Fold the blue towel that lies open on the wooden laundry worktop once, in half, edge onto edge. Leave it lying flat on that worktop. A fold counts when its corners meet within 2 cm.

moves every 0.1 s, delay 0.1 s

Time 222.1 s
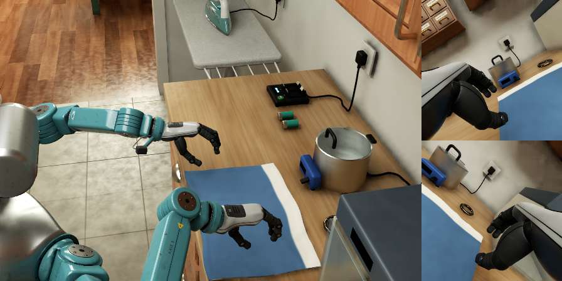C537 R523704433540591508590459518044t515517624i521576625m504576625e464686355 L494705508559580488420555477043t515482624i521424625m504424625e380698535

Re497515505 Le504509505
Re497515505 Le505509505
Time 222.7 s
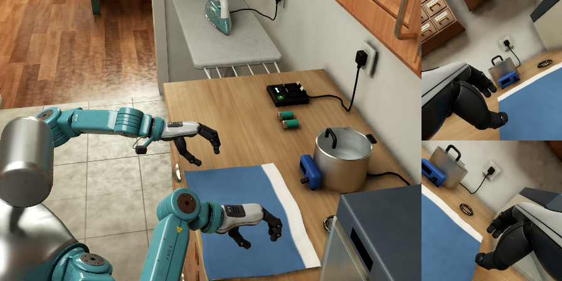C537 R523704433540591508590459518044t515517624i521576625m504576625e463695358 L494705507559580488420555478043t515482624i521424625m504424625e383704537

R500501500e500506503 L500501500
Re500503501
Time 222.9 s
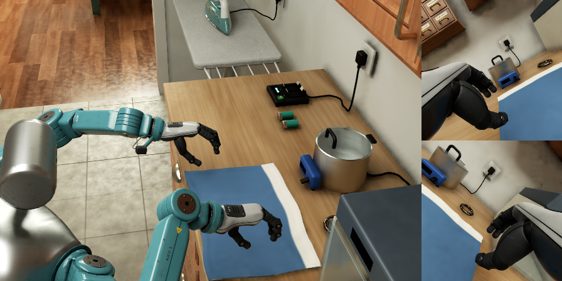C537 R523704433540591508590459518044t515517624i521576625m504576625e463697359 L493705508559580488420555478043t515482624i521424625m504424625e383705538

L500501500
R500500500
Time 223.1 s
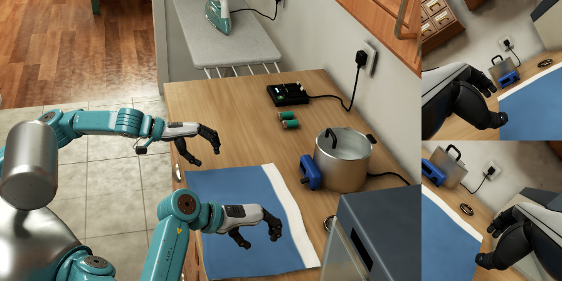C537 R523704433540591508590459517044t515517624i521576625m504576625e462698359 L493705508559580488420555478043t515482624i521424625m504424625e384706538

hold
hold
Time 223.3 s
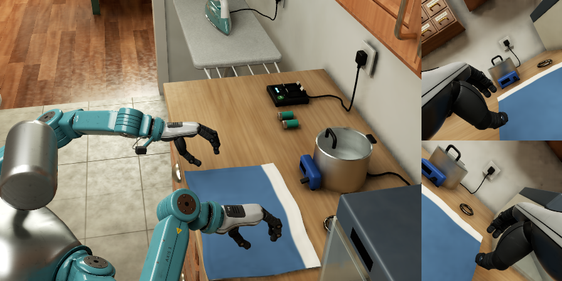C537 R523704433540591508590459517044t515517624i521576625m504576625e462698359 L493705507559580488420555478043t515482624i521424625m504424625e384706538

hold
R500506500 L509501502501499501500e504495493
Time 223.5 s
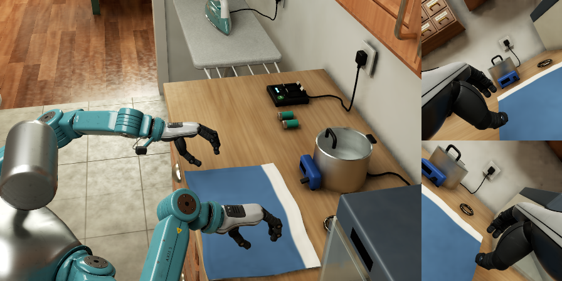C537 R523704433540591508590459517044t515517624i521576625m504576625e463698359 L493706507559580488420555478043t515482624i521424625m504424625e384706538

R500512500500500499500 L518503505503499501500e508489486
R501517500 L527507508503500499500e511490482
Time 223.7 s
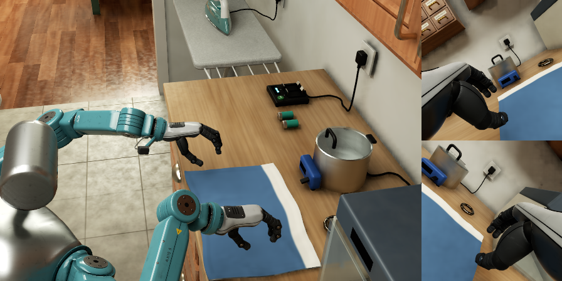C537 R523705433540591508590459518044t515517624i521576625m504576625e462698359 L496706508558581489419555478043t515482624i521424625m504424625e384705537

R500520500 L530511510503500497500e513493480
R500522500500499500500 L526519508503499499500e513498481
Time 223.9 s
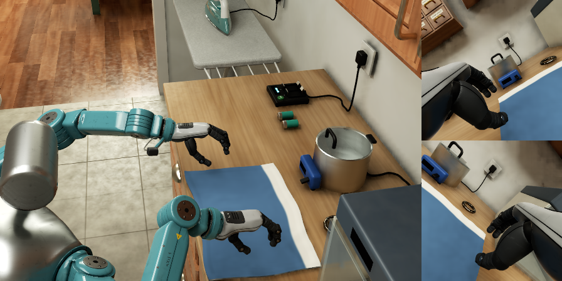C537 R523710433541591508589458518044t515517624i521576625m504576625e462700358 L503708511559580491420557479043t515482624i521424625m504424625e388702531

R500521500501499499500 L518525505503499503500
R499514500501500497500 L509519502502499506500
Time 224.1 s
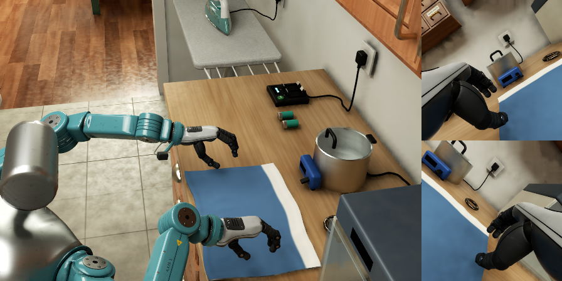C537 R523715433541591509589458518044t515517624i521576625m504576625e461702356 L507713512558581493419556480043t515482624i521424625m504424625e391703528

R499508500501501496500 L504512501501498508500
R499504500500501497500 L502505500501498507500
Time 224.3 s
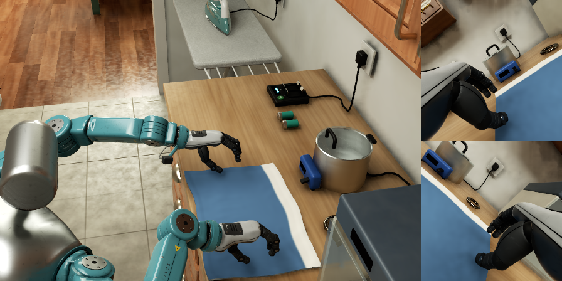C537 R523716433543590509588456517044t515517624i521576625m504576625e460703356 L508716512554584494417552480043t515482624i521424625m504424625e392703526

R500503500500500498500 L501503499501499505500
L500502500501500503500
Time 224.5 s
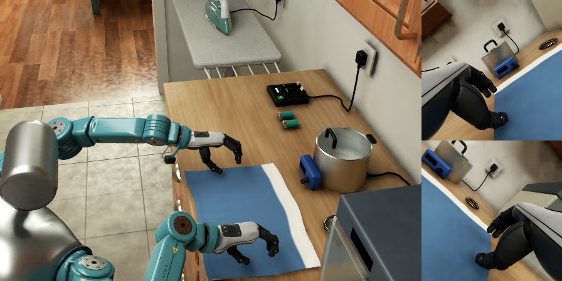C537 R523717433546589509587454517044t515517624i521576625m504576625e460703356 L508717512550587496415548479043t515482624i521424625m504424625e394703523

R500500500500500499500
hold
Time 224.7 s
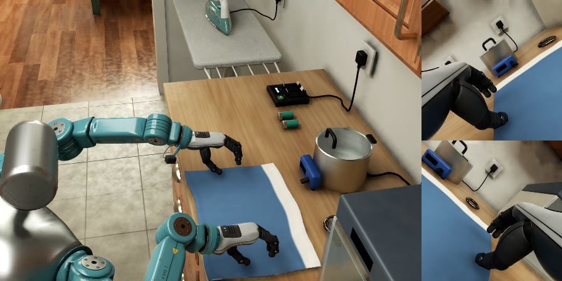C537 R523717433546588509587453517044t515517624i521576625m504576625e460704355 L508717512549587496414547480043t515482624i521424625m504424625e394703522

hold
hold
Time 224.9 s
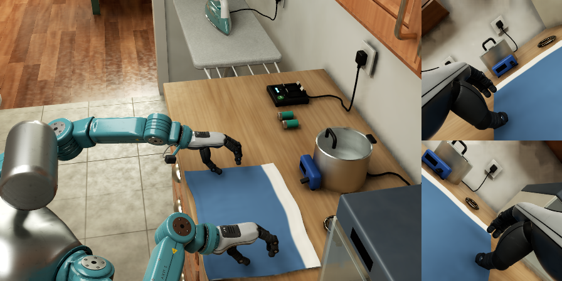C537 R523717433546588509586453517044t515517624i521576625m504576625e460704355 L508717512549587496414547480043t515482624i521424625m504424625e394703522

R500501500
R500503500 L500502500
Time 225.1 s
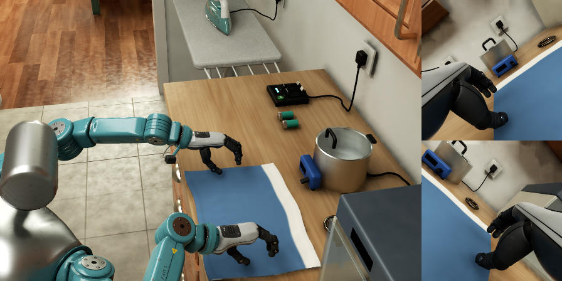C537 R523717433546588509587453517044t515517624i521576625m504576625e460704355 L508717512549587496414547480043t515482624i521424625m504424625e394703522

R500505501 L500503500
R500506501 L500504501
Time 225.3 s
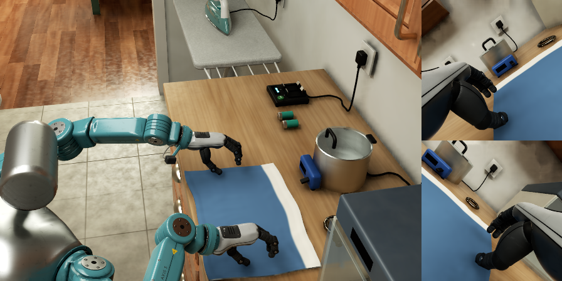C537 R523718433546588509587453517044t515517624i521576625m504576625e459704355 L508718512549587496414547480043t515482624i521424625m504424625e394703522

R500506501
R500505500 L500502500
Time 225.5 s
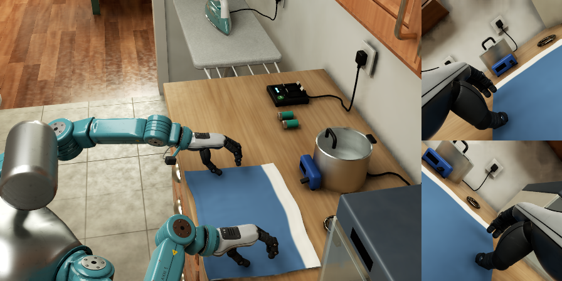C537 R523719433547588509586453517043t515518624i521576625m504576625e459704355 L508718512549587496414547480043t515482624i521424625m504424625e394704523

R500505501
R501505501 L501502500
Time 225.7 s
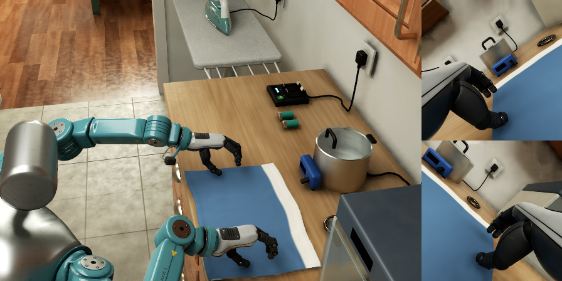C537 R523719433547588509586453517042t515519624i521576625m504576625e459704355 L508719512549587496414547480043t515482624i521424625m504424625e394704523

R501504501500500501500 L501502500
Rt501497501
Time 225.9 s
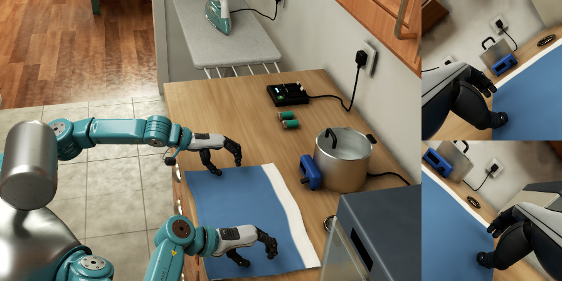C537 R523720433546588509587453517041t515520624i521576625m504576625e459704355 L508719512549587496414547480043t515482624i521424625m504424625e394704523

Rt501496501
Rt501495501
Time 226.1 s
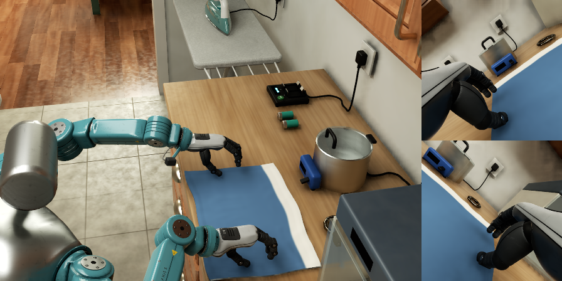C537 R523720433546588509587453517041t515520624i521576625m504576625e460704355 L508719512549587496414547480043t515482624i521424625m504424625e394704523

hold
Rt501494501 Lt499501501
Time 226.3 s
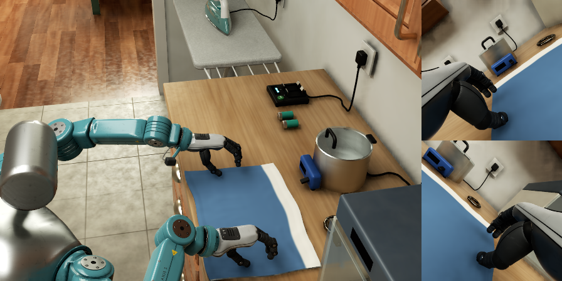C537 R523720433546588509587453517041t515520624i521576625m504576625e460704355 L508719512549587496414547480043t515482624i521424625m504424625e394704523

L501502500
R501504500500500499500t501493501 L501502500500501501500
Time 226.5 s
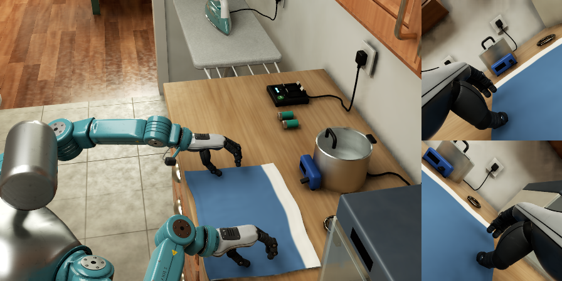C537 R523719433546588509587453517041t515520624i521576625m504576625e460704355 L508719512549587496414547480043t515482625i521424625m504424625e394704523

L500503500
Rt501493501
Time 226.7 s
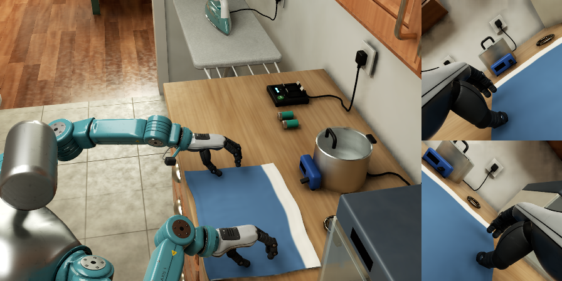C537 R523719433547588509586453517042t515519624i521576625m504576625e459704355 L508719512548588495414546480043t515482625i521424625m504424625e394704523

R501504501t501492501 Lt500503500
hold
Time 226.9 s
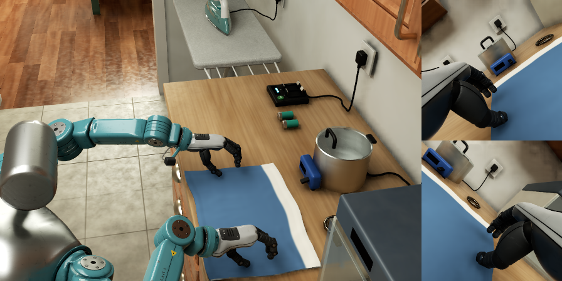C537 R523719433547588509586452517042t515519624i521576625m504576625e459704355 L508719512548588495414546480042t515481625i521424625m504424625e394704523

Rt501491501 Lt500504500
hold
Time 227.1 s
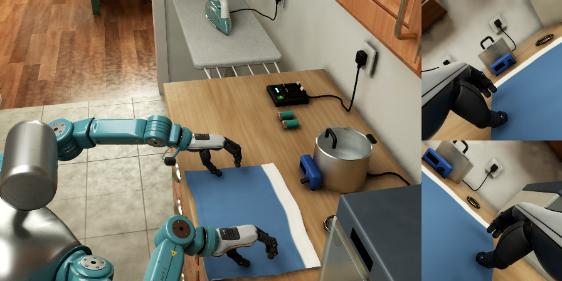C537 R523719433547588509586452517042t515519624i521576625m504576625e459704355 L508719512548588495414546480042t515481624i521424625m504424625e394704523

Rt501491501 Lt500505500
R499505500500500502500 L499502500500500501500
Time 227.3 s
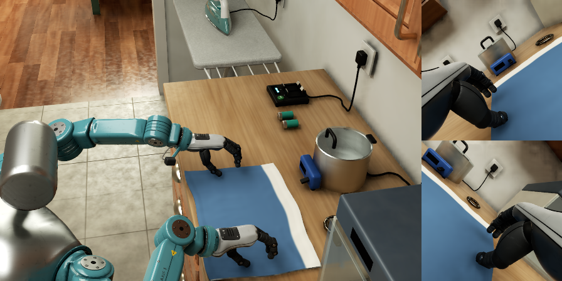C537 R523719433547588509586452517042t515519624i521576625m504576625e459704355 L508719512548588495414546480042t515481624i521424625m504424625e394704523

R496505500499500505500t501490501 L495503499500500503500t499505500
R491505499499500508500 L491503498499500506500
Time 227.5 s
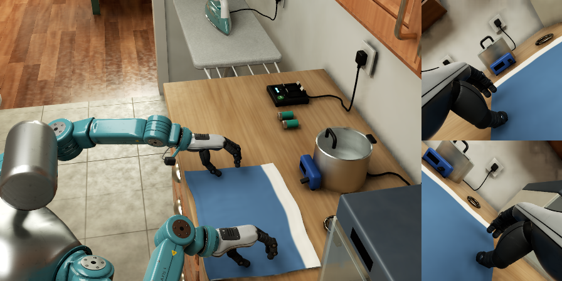C537 R522719433545589509587454517041t515520625i521576625m504576625e459704355 L507719512547588495413545480042t515481624i521424625m504424625e394704523

R486506498498500510500 L488503498498500509500t499506500e496490499
R484506497497500511500t501488500 L485503497498500511500t499507500e497488498
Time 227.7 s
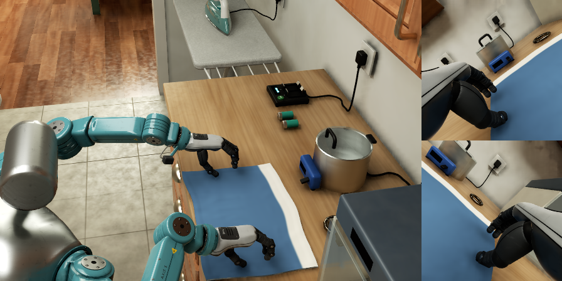C537 R519720433538592508590461517041t516520625i521576625m504576625e459703355 L504720511541591494410539480042t515480624i521424625m504424625e393702523

R483506497497500513500t500487500 L483504497498500513500
R482507498497500514500 L483505497498501513500t499506501
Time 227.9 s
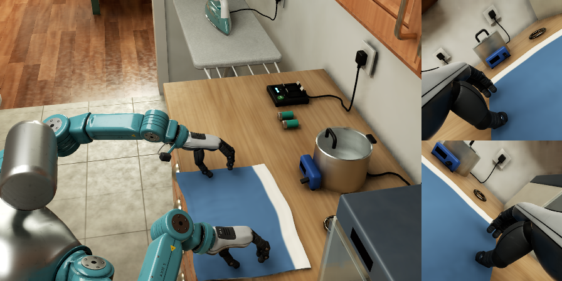C537 R515720432530595506594469518042t516519625i521576625m504576625e459702356 L500720511533594493407531479043t515481624i521424625m504424625e392700523

R481507497497500513500 L482504496498502513500t499507501
R481507497497500513500t500489500e499496500 L482505495498501513500e499492494
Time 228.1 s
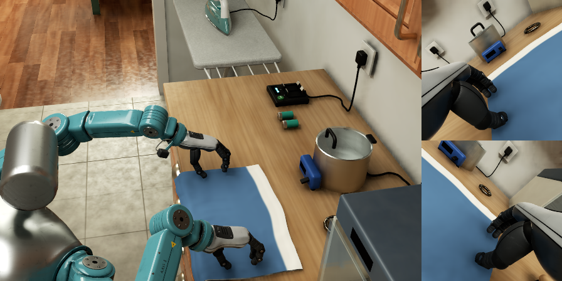C537 R511721431521598504596479518044t516517624i521576625m504576625e459700356 L496721510524597491405522480044t515482624i521424625m504424625e392699522

R483507497497500512500e500495501 L484505496497501512500e500491493
R485507497498500511500t500490500 L486505496498501511500t499506501
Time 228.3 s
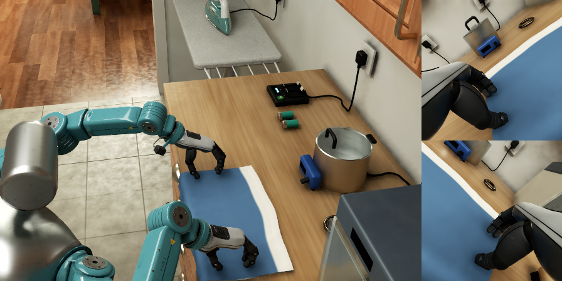C537 R508721431514599503597485518046t516515624i521576625m504576625e458700357 L493721509517598489403515480044t515483624i521424625m504424625e392698522

R487507498498500509500t499492500 L488504497499501509500
R491506499499499506500t499494500 L492504498499501506500
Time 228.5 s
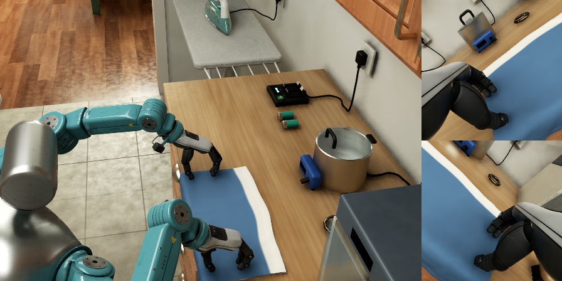C537 R504722430506600502598494518048t515513624i521576625m504576625e458698357 L489722508509599488402506481046t515485625i521424625m504424625e392696520

R495505500499499503500t499496500 Lt500504500
R498504500t500502500i500497500m500499500 L499503500500500501500t500503500
